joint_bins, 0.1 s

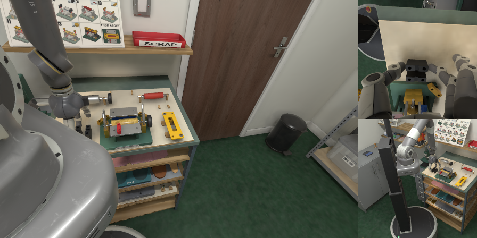R joints -44 51 4 122 -26 9 25, 336 306 849, 0 0 -100, 72 69 0, 57, tips 0 -42 175, 30 94 177, 0 38 178, -30 95 176. Torso joints 909. Base. Camera 65 -191 1374, 70 26 -66, 45 -88 13

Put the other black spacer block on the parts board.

132 121 132 131 126 134 123 114 128 129 128 128 131 126 128 128 128 128 133 125 128 128 128 128
